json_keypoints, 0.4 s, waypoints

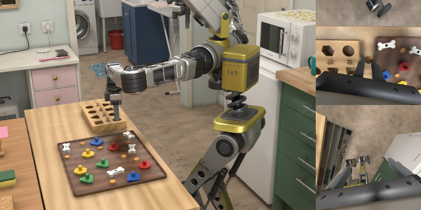R 378 -278 346, 0 0 -100, 0 -100 0, 110. L 354 336 80, 0 0 -100, -64 77 0, 20. Base. Camera -745 1698 800, 51 -78 -36, -84 -54 -3
{"right": {"points": [378.0, -277.6, 466.4, 378.0, -212.7, 346.4, 378.0, -342.7, 346.5]}, "left": {"points": [354.5, 335.9, 200.2, 341.5, 351.4, 80.3, 367.1, 321.0, 80.1]}, "base": [0.0, 0.0, 0.000]}

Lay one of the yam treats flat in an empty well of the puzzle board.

{"right": {"points": [378.3, -277.6, 466.3, 378.3, -212.6, 346.3, 378.3, -342.6, 346.3]}, "left": {"points": [396.1, 284.5, 196.2, 384.9, 298.6, 76.2, 408.0, 270.9, 76.2]}}
